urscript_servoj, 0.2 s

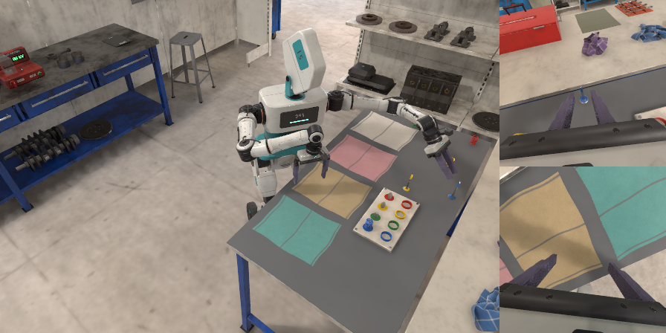R joints 94 19 -73 93 -85 108 -104, 438 -52 921, 0 0 -100, 0 -100 0, 128. L joints 86 66 -67 83 55 -75 43, 632 546 965, 62 34 -71, 47 -88 0, 41. Torso joints 232. Base. Camera 1481 -597 2052, -72 18 -67, 26 96 -2
servoj([1.6438, 0.3270, -1.2700, 1.6249, -1.4800, 1.8898, -1.8184]) # right
rq_move(0) # right
servoj([1.4971, 1.1563, -1.1739, 1.4482, 0.9643, -1.3090, 0.7458]) # left
rq_move(174) # left
set_torso([0.232])
set_base([0.000, 0.000, 0.0000])

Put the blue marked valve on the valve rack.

servoj([1.4817, 1.1404, -1.1775, 1.4082, 0.9585, -1.2774, 0.7336]) # left
rq_move(166) # left
set_base([0.000, 0.000, 0.0001])
